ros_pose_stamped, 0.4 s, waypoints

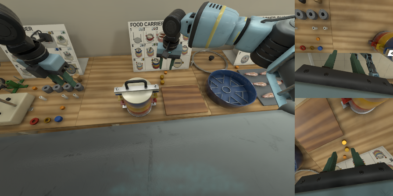R 564 -150 159, 0 0 -100, 23 97 0, 44. L 437 292 232, 0 0 -100, -24 -97 0, 43. Base. Head -6 60. Camera 155 -7 546, 49 -5 -87, -10 -99 0
right_pose: {position: {x: 0.5637, y: -0.1502, z: 0.1592}, orientation: {x: -0.117, y: -0.993, z: 0.002, w: 0.001}}
right_gripper: {position: 0.0437}
left_pose: {position: {x: 0.4368, y: 0.2925, z: 0.2324}, orientation: {x: 0.993, y: -0.120, z: -0.001, w: 0.001}}
left_gripper: {position: 0.0428}
base: {forward: 0.0000, left: 0.0000, turn_left: 0.000}
head: {pan: -0.101, tilt: 1.051}

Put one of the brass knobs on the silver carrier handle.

right_pose: {position: {x: 0.5671, y: -0.1524, z: 0.0450}, orientation: {x: -0.007, y: -1.000, z: 0.003, w: 0.000}}
left_pose: {position: {x: 0.4367, y: 0.2925, z: 0.2327}, orientation: {x: 0.993, y: -0.120, z: 0.000, w: 0.001}}
base: {forward: 0.0000, left: 0.0001, turn_left: 0.000}
head: {pan: -0.099, tilt: 1.050}
